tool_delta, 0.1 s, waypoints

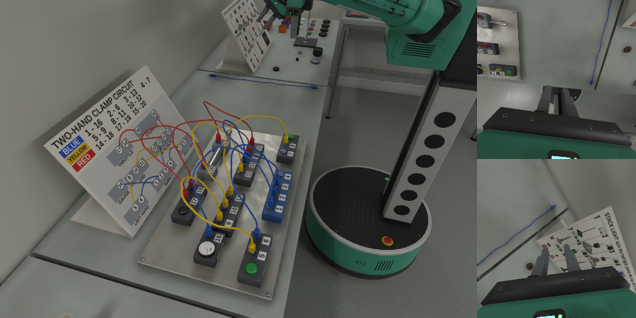R 97 447 1411, -57 80 19, -59 -56 58, 31. L 186 381 1101, 0 100 0, 36 0 93, 22. Base. Camera 684, 0 65 76, 100 1 0

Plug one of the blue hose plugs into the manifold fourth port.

R505507504498499490500 L498502503500500500500 B500500500
